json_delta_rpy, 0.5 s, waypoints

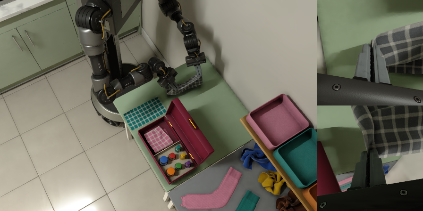R 478 -145 171, 60 5 -80, 18 96 20, 3. L 561 3 171, 52 -31 -80, -79 -53 -31, 3. Base. Camera 714 -936 1753, -16 37 -91, 89 46 3

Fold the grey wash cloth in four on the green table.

{"right": {"position": {"x": 32.5, "y": -19.5, "z": -42.7}, "rotation": {"roll": 1.4, "pitch": 1.0, "yaw": -3.6}}, "left": {"position": {"x": 33.9, "y": -18.4, "z": -42.0}, "rotation": {"roll": -1.6, "pitch": 2.2, "yaw": 3.6}, "grip": 0.00}}
